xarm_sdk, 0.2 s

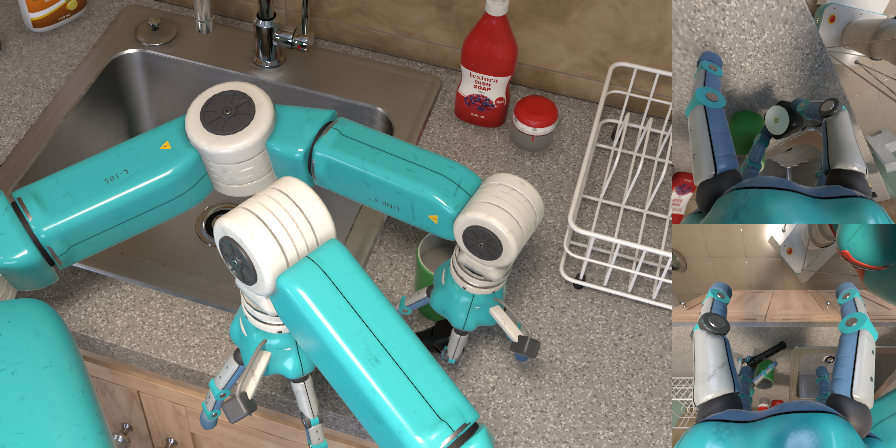R 291 5 422, 0 0 -100, 0 100 0, 126, tips 0 -73 123, 72 0 123, 0 72 123, -72 0 123. L 516 75 262, -10 9 -99, -60 -80 -1, 29, tips 0 20 123, 80 0 120, 0 -22 123, -85 0 118. Camera 127 -442 1215, 28 58 -77, 90 -43 0
right.set_servo_cartesian([290.5, 5.3, 422.4, 180.0, -0.1, -179.9])
right.set_gripper_position(850)
right.move_thumb(0.0, -72.5, 123.2)
right.move_index(72.4, 0.0, 123.3)
right.move_middle(0.0, 72.4, 123.3)
right.move_ring(-72.4, 0.0, 123.3)
left.set_servo_cartesian([516.4, 75.3, 262.5, -179.4, 7.4, -36.7])
left.set_gripper_position(193)
left.move_thumb(0.0, 19.8, 122.9)
left.move_index(80.0, 0.0, 119.9)
left.move_middle(0.0, -22.2, 122.8)
left.move_ring(-84.7, 0.0, 117.8)

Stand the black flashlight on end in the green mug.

right.set_servo_cartesian([290.6, 5.3, 422.4, 180.0, -0.1, -179.9])
left.set_servo_cartesian([502.5, 85.6, 291.0, -179.4, 7.6, -36.7])
left.set_gripper_position(93)
left.move_thumb(0.0, 13.3, 119.8)
left.move_index(76.0, 0.0, 121.9)
left.move_middle(0.0, -12.5, 118.5)
left.move_ring(-84.2, 0.0, 118.2)
